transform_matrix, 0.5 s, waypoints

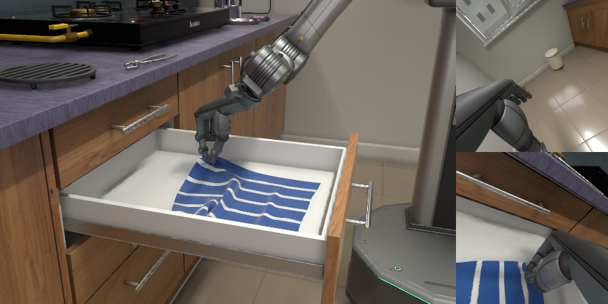R 412 -623 620, 10 -10 -99, -38 -92 5, 0, tips 18 46 147, 20 63 149, 8 52 77, -12 49 70, -25 48 63. L 728 265 913, 0 0 -100, -100 0 0, 114, tips 18 13 147, 25 -124 148, 5 -125 149, -15 -125 145, -33 -123 122. Camera 1328 -280 998, -89 -29 -35, -31 95 1
right matrix: 0.922 -0.376 0.095 0.412 -0.368 -0.925 -0.095 -0.623 0.124 0.053 -0.991 0.620; gripper: 0.000; thumb: 0.018 0.046 0.147; index: 0.020 0.063 0.149; middle: 0.008 0.052 0.077; ring: -0.012 0.049 0.070; little: -0.025 0.048 0.063
left matrix: -0.001 -1.000 -0.002 0.728 -1.000 0.001 0.002 0.265 -0.002 0.002 -1.000 0.913; gripper: 0.114; thumb: 0.018 0.013 0.147; index: 0.025 -0.124 0.148; middle: 0.005 -0.125 0.149; ring: -0.015 -0.125 0.145; little: -0.033 -0.123 0.122

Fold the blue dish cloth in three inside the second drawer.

right matrix: 0.989 -0.139 0.047 0.392 -0.126 -0.970 -0.206 -0.579 0.075 0.197 -0.977 0.645; thumb: 0.018 0.049 0.147; index: 0.020 0.060 0.148; middle: 0.008 0.053 0.079; ring: -0.012 0.050 0.070
left matrix: 0.000 -1.000 -0.001 0.728 -1.000 0.000 0.001 0.265 -0.001 0.001 -1.000 0.913
